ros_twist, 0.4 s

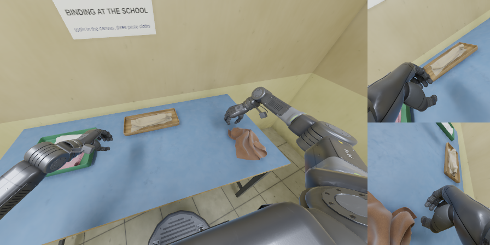R 499 -459 112, 10 -14 -98, 28 95 -11, 23, tips 15 28 124, 21 66 125, 4 65 125, -13 65 122, -27 68 109. L 484 223 183, 20 -26 -95, -95 20 -25, 29, tips 15 -25 124, 21 -68 125, 4 -68 125, -12 -69 122, -28 -71 109. Base. Camera 69 -23 673, 66 -19 -72, -27 -96 0

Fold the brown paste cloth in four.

right_twist: {linear: {x: 0.011, y: 0.003, z: -0.056}, angular: {x: 0.10, y: 0.16, z: -0.31}}
right_gripper: {position: 0.019}
right_thumb: {thumb_x: 0.000, thumb_y: 0.007, thumb_z: 0.000}
right_index: {index_x: 0.000, index_y: 0.000, index_z: 0.000}
right_middle: {middle_x: 0.000, middle_y: -0.005, middle_z: -0.001}
right_ring: {ring_x: 0.000, ring_y: 0.000, ring_z: 0.000}
right_little: {little_x: 0.000, little_y: 0.000, little_z: 0.000}
left_twist: {linear: {x: 0.001, y: 0.000, z: 0.000}, angular: {x: 0.00, y: 0.00, z: 0.00}}
left_gripper: {position: 0.029}
left_thumb: {thumb_x: 0.000, thumb_y: 0.000, thumb_z: 0.000}
left_index: {index_x: 0.000, index_y: 0.000, index_z: 0.000}
left_middle: {middle_x: 0.000, middle_y: 0.000, middle_z: 0.000}
left_ring: {ring_x: 0.000, ring_y: 0.000, ring_z: 0.000}
left_little: {little_x: 0.000, little_y: 0.000, little_z: 0.000}
cmd_vel: {linear: {x: 0.000, y: 0.000}, angular: {z: 0.000}}
